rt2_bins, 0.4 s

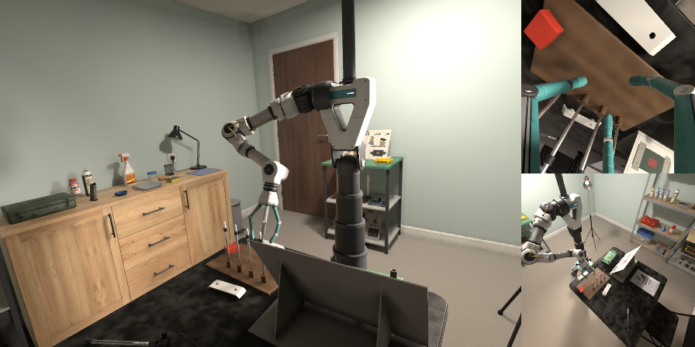R 412 -208 802, 37 -1 -93, -12 99 -6, 75, tips 0 -44 200, 38 22 200, -38 22 200. Camera 1170 476 1307, -74 -64 -22, -64 76 -8

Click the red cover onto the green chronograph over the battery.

0 134 88 125 134 162 82 145 128 128 128 128 128 128 128 128 128
